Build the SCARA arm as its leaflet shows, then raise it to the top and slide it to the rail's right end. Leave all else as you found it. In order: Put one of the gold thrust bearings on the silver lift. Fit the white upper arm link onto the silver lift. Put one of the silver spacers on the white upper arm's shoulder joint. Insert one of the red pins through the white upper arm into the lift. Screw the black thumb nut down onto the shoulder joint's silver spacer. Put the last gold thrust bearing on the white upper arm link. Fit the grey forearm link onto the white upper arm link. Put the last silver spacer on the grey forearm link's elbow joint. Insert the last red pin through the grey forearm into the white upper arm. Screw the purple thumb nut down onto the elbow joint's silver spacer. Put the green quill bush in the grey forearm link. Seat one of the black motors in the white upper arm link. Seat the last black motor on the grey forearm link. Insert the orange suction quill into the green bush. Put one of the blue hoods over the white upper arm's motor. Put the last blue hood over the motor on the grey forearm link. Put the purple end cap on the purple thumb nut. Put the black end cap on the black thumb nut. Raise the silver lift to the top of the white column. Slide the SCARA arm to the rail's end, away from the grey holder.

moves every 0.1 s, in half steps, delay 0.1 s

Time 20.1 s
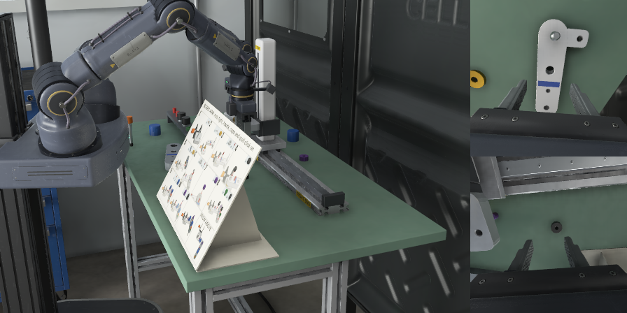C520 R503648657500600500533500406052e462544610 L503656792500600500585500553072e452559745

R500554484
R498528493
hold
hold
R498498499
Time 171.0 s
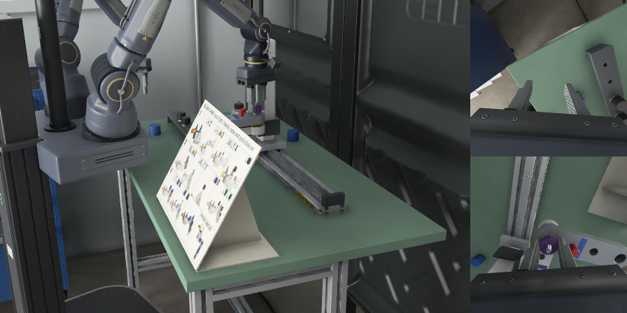C520 R513619659500600501412500453028e463514619 L405638792500600500598500478053e369519757

R498498499500618503500
R498498499500616503500e497498510
R498498499500616503500
R497498500500614503500
R497498500502592501500
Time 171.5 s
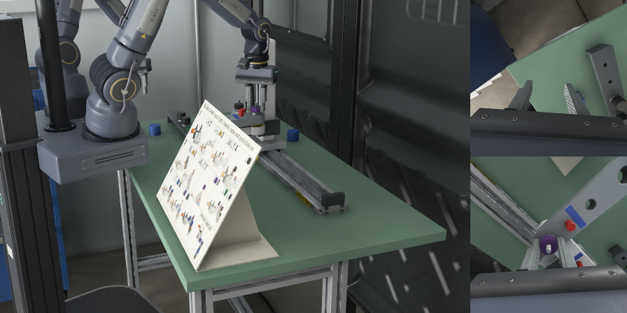C520 R513619659499600502415498553028e461513623 L405638792500600500598500478053e369519757

R497498500502546501500
hold
hold
R498498499500498500514
R498498499500498500509
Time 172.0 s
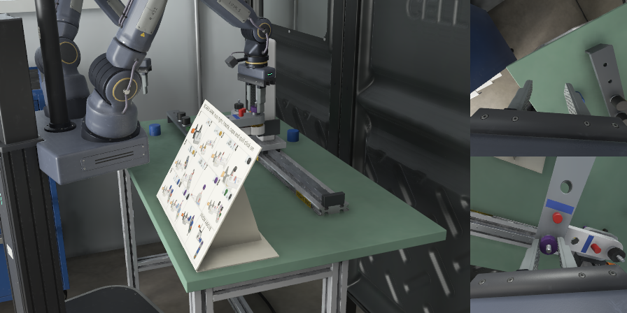C520 R513619659499600502435498576028e461513624 L405638792500600500598500478053e369519757

hold
hold
hold
hold
R498498499501494498500
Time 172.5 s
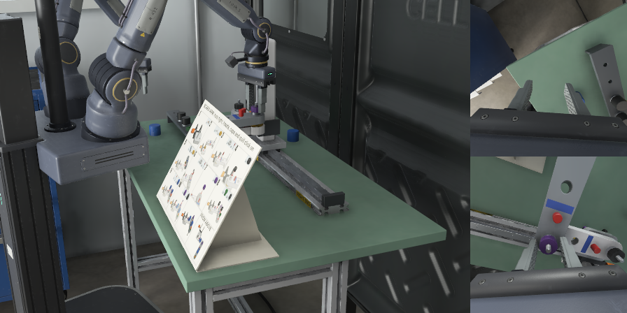C520 R513619659499600502435498576037e461513624 L405638793500600500598500478053e369519757

R498500499501454498500
R498500499501412498500
R498500499501390498500
R498498499500384497500
R498498499500382497500
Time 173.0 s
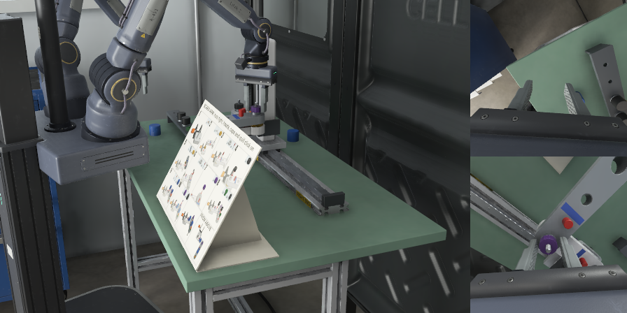C520 R513619659499600502403498524037e462514621 L405638793500600500598500478053e369519757

R498498499500384497500
R500498497501382498500e509508479
R500498497501382498500
R500500497500384497500
R497500500501386496500
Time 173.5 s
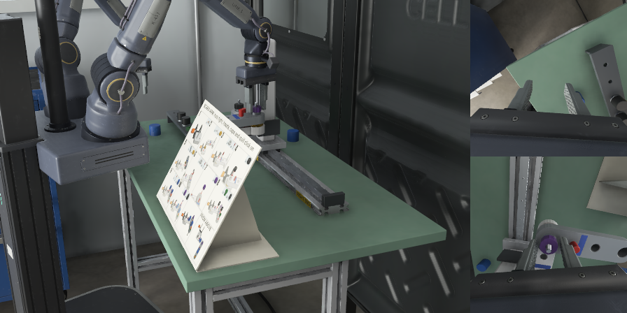C520 R513619659499600502431501427037e464516617 L405638792500600500598500478053e369519757

R497500500501386498500
R498498499501384498500
R500498497500384497500
R498498499500386497500
R498500499500382497500e509510479
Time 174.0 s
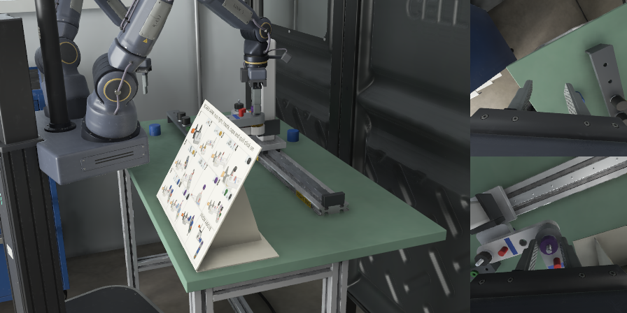C520 R513619659500600502527502404037e465517613 L405638793500600500598500478053e369519757

R498500499501382498500
R497500497501384498500
R498498499501384496500
R497498500501384496500
R498498499500384497500
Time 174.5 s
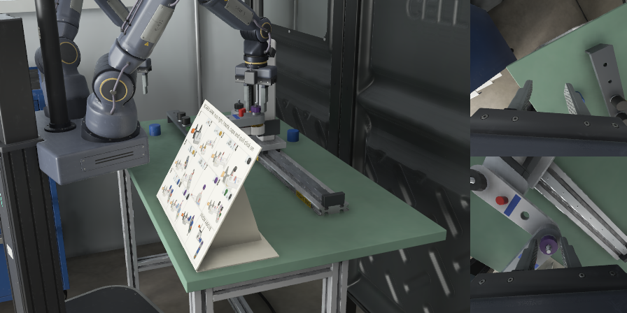C520 R513619659501600503597500476037e467519609 L405638792500600500598500478053e369519757

R498500499500384497500
R498500499501394498500
R498498499501432498500e509510486
R498498499501472498500
hold
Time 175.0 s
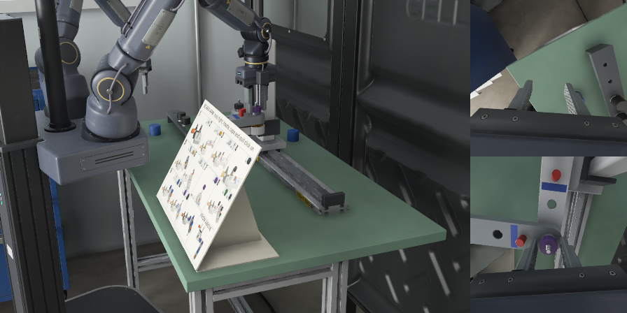C520 R513619659500600503584498555037e469521606 L405638792500600500598500478053e369519757

R497498500500500500479
hold
hold
R498500499
R498500499500508500500
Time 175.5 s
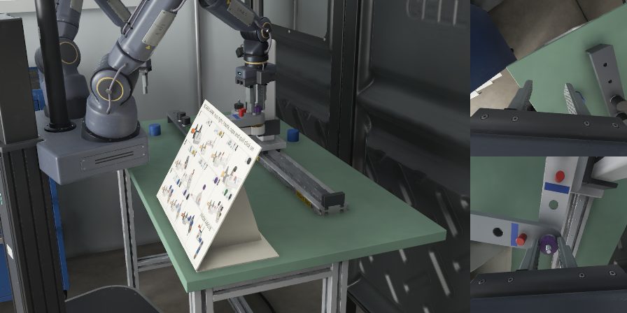C520 R513619659500600503583498555028e469521606 L405638792500600500598500478053e369519757

R498500499500544500500
R498500499499582502500
R498500499499604502500
R498498499499608502500
R498498499500608503500
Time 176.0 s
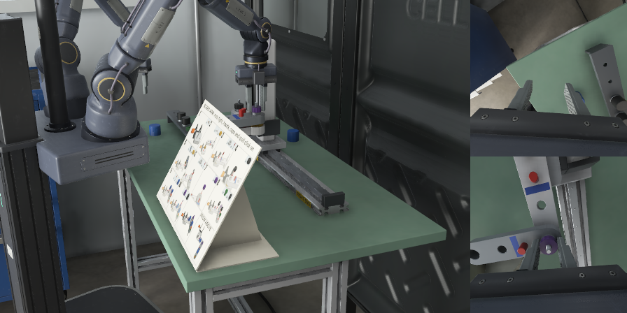C520 R513619659500600503600500500028e467519609 L405638792500600500598500478053e369519757

R498500499500608503500
R498500499500606503500
R498498499499608504500
R498498499499608504500e500498510
R498498499500608503500
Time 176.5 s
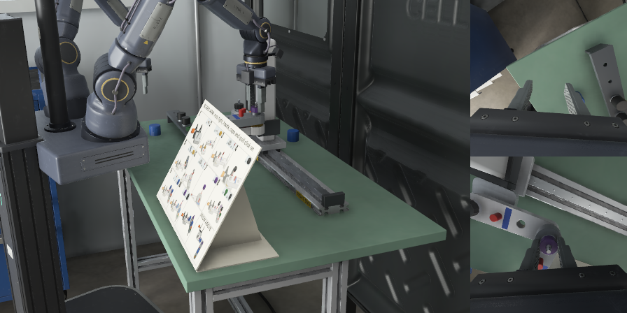C520 R513619659500600502557501418028e466517613 L405638792500600500598500478053e369519757

R497498497500610503500
R497498500500608503500
R497498500500610503500
R497498500500602503500
R497498500502564501500
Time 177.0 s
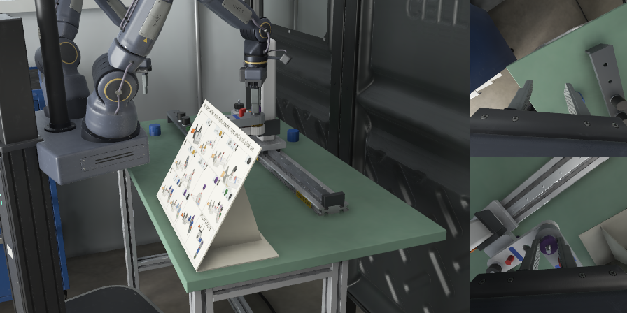C520 R513619659500600501464501407028e464516616 L405638792500600500598500478053e369519757

R497498500502526501500
hold
hold
hold
R499498502500504500500
R499498502500522500500
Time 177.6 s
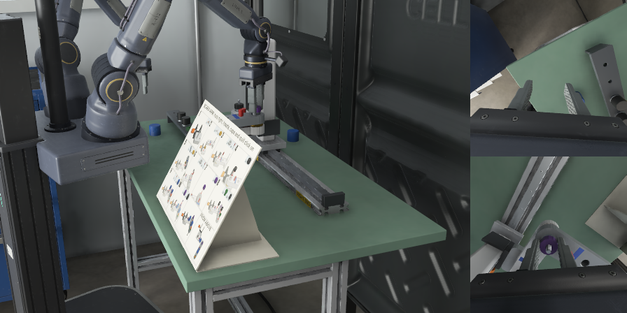C520 R513619659500600501444501417028e464516617 L405638792500600500598500478053e369519757

R497500500502540501500
R497500500502548501500
R497498500502550501500
R499498502502552501500
R499498502502554501500
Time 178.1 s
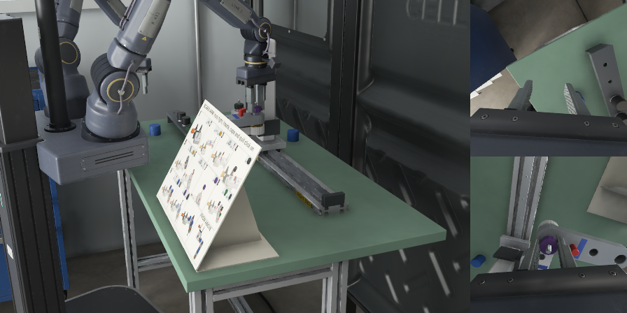C520 R513619659499600502417500444028e463515618 L405638792500600500598500478053e369519757

R499498502500554500500
R499498502500554500500
R500500500500554500500
R500498497502550501500e502500501
R500498497500532500500
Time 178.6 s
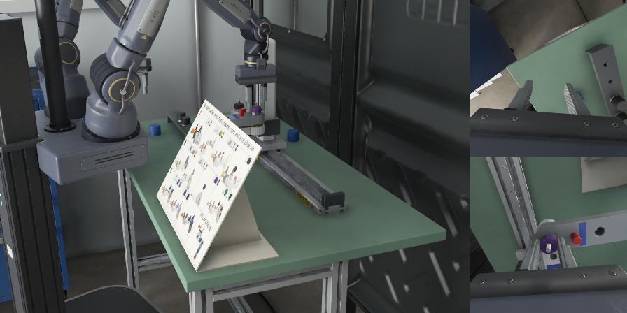C520 R513619659499600502401500486028e463514620 L405638793500600500598500478053e369519757

R500498497500514500500
hold
hold
R501498498500504500515
R501498498500504500512
hold
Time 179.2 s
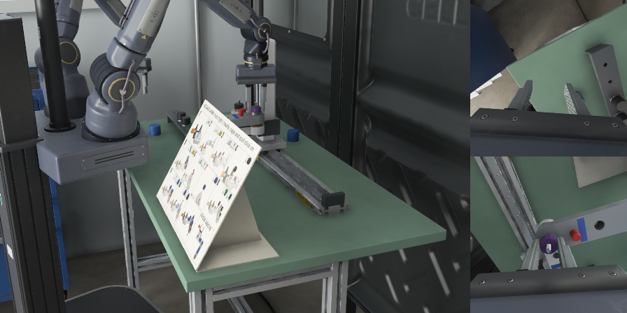C520 R513619659499600502400499491027e463514620 L405638793500600500598500478053e369519757

hold
hold
hold
R497492497
R497478497
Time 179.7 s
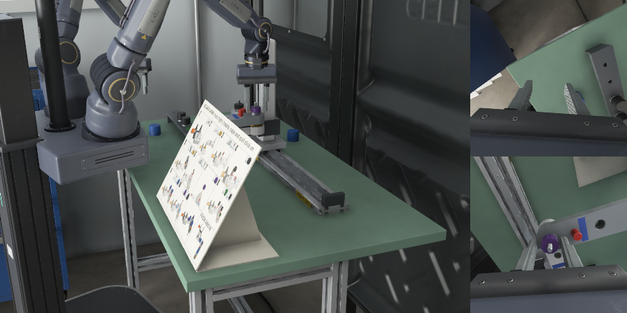C520 R513619659499600502400499493039e462514620 L405638793500600500598500478053e369519757

R497456495
R495438491
R486426473500500500520
R472424449
R462430427
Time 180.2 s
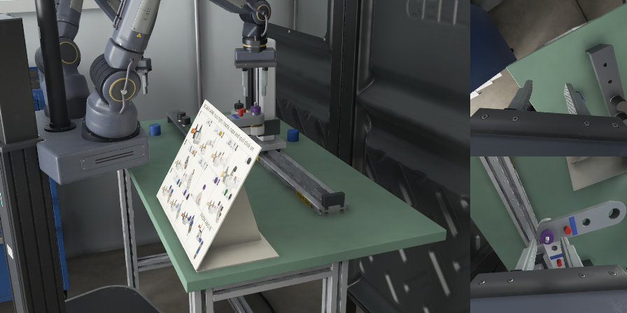C520 R510602651499600502400500493042e452510613 L405638793500600500598500478053e369519757

R456436415497500500500
R455444411
R451452408
R451460408
R455472413
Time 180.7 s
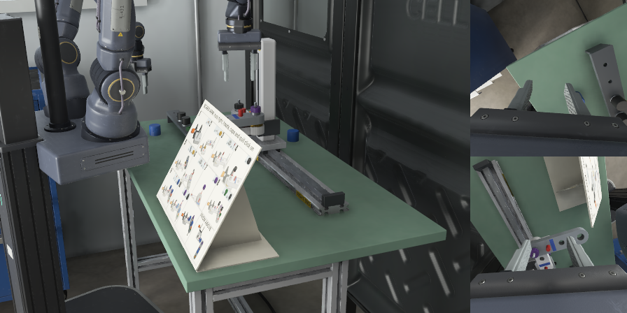C520 R499589631500600501400500493059e430507601 L405638792500600500598500478053e370519757

R465488432
R478506458497500500500
R488512480
hold
hold
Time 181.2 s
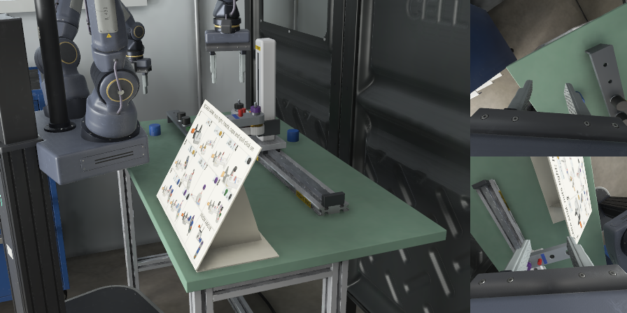C520 R494590621500600500400500493059e423507598 L405638793500600500598500478053e370519757

hold
hold
R498500499
L500498497
hold
R498500499
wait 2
B496501500
B486505500
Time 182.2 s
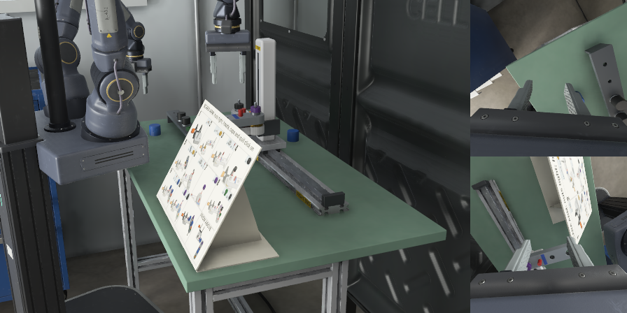C520 R494590621499600500400499493059e423507598 L405638792500600500598500478053e369519757

B475508500
B473508500
R494498498 L494498498 B483505500
B494497495
B497483483
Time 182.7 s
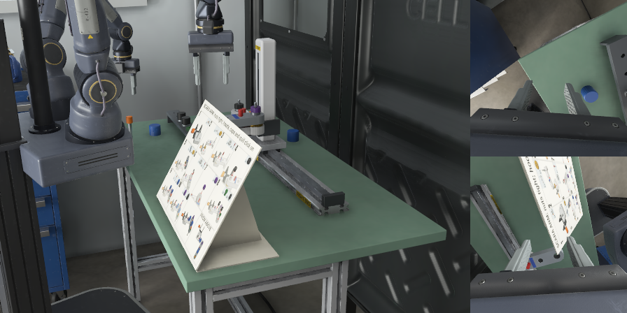C520 R483589616500600500400500493059e413507594 L395638788500600500597500478053e360519753

B495468468
B491454454
B489446446
B488441442
B488443442
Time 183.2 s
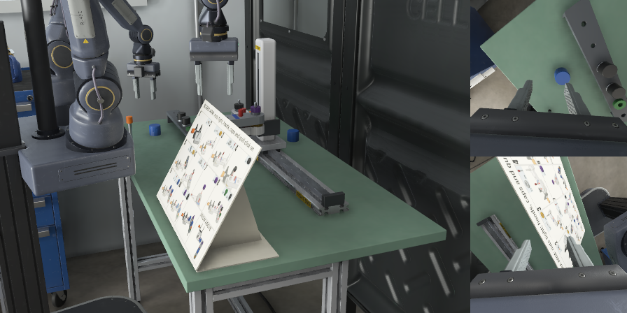C520 R486590581500600500400500507059e412507566 L424638764500600500593500464053e386519731

B489447445
B492458456
B494469468
B497484484
B506496496
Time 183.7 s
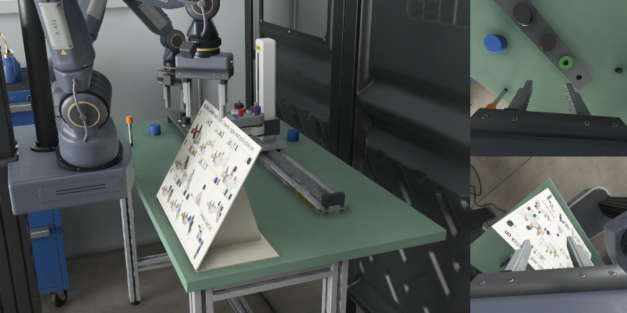C520 R482590542499600500403499523059e408507542 L449638732499600500586501450053e405519710

B519500501
B528501501
B526500500
B514500500
hold
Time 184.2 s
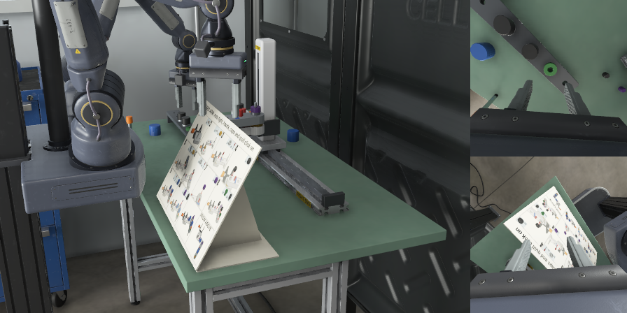C520 R493590546499600500403499523059e418507545 L460638736499600500586501450053e414519713

hold
hold
hold
hold
hold
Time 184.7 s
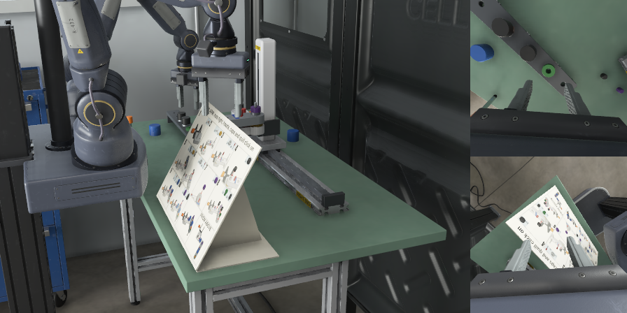C520 R492590546499600500403499523059e417507545 L459638736500600500586500450053e414519713

hold
L497508500500498500500
L499518502500496500500
L497534503500492500500
L496542502501490498500
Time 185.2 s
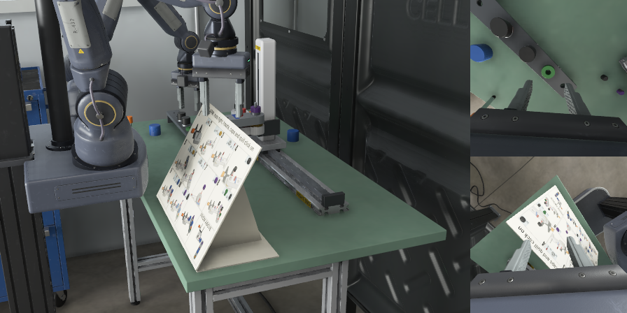C520 R492590546500600500403500523059e417507545 L459640736499600500587500451053e417521715

L496538502501490498500
L497524500500494500500
L497512500500496500500
hold
hold
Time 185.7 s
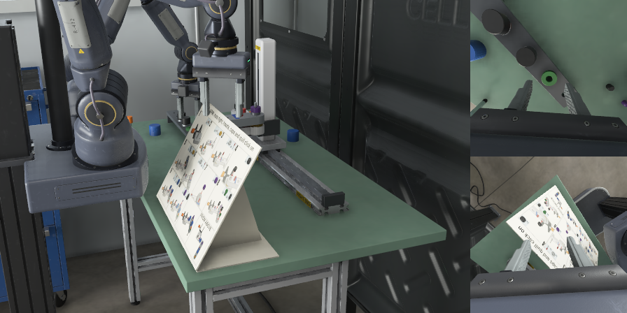C520 R492590546500600500403500523059e417507545 L458648737500600500590500457053e420524716

hold
hold
hold
L501498498
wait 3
L497508500
L497518500
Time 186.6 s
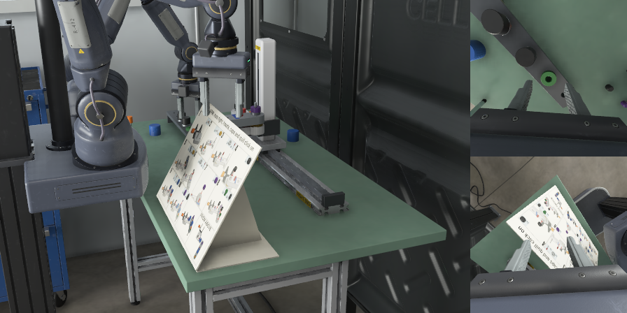C520 R492590546500600500403500523059e417507545 L459648737500600500590500457053e421524716

L498532499
L498538499
L497536500498500499500
L497524500
hold
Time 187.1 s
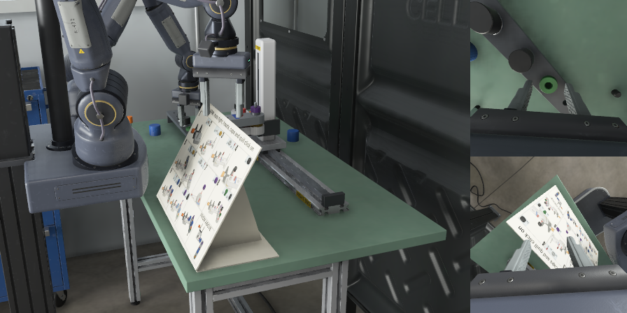C520 R492590546500600500403500523059e417507545 L458656737500600500590500457053e425529720

L498502499
hold
L498500499500500500466
hold
hold
hold
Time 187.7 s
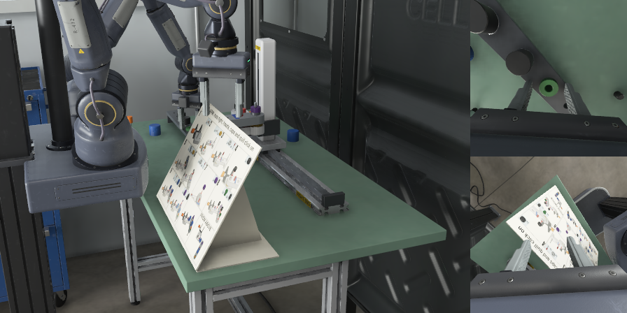C520 R492590546500600500403500523059e417507545 L459657737500600499590500457049e426530720

hold
hold
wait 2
L497490500
L497478500
L498462499
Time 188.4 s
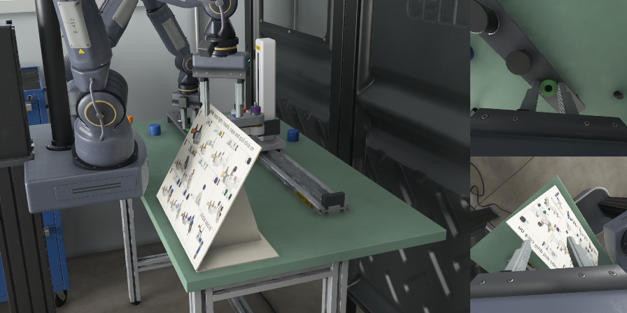C520 R492590546500600500403500523059e417507545 L458655737500600499590499457030e424528719

L500446497
L500432484
L502422463
L504422439
L507430420503500500500
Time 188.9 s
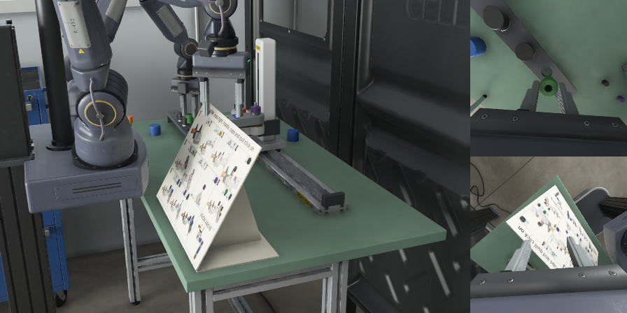C520 R492590546500600500403500523059e417507545 L459638730500600500590499457030e415518711

L509440411
L511448408
L512454404
L513458399
L513462402
